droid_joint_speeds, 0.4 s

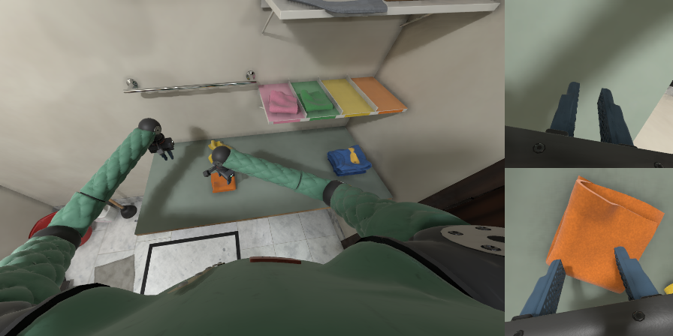R joints 34 20 -64 104 37 -95 117, 624 65 836, 9 7 -99, 77 63 11, 56. L joints 31 40 -35 93 48 -98 34, 775 355 881, 0 0 -100, -9 100 0, 22. Torso joints 854. Base. Head -9 54. Camera 136 -7 1602, 57 -9 -82, -15 -99 0

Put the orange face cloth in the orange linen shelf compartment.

[-0.15, -0.07, 0.11, 0.02, -0.22, -0.08, 0.53, 0.49, 0.00, 0.00, 0.00, 0.00, 0.00, 0.00, 0.00, 0.80, 0.000, 0.000, 0.000, 0.000, 0.00, 0.00]
